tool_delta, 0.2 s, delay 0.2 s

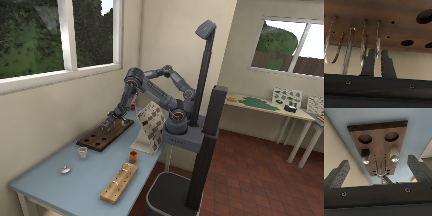R -251 537 1450, -17 82 -55, 95 0 -30, 107. L -347 624 1102, -59 79 19, -30 0 -95, 11. Base. Camera 721, 4 37 93, 99 -11 0

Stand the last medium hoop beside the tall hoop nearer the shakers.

R500500500 L499500476500500500500 B500500500
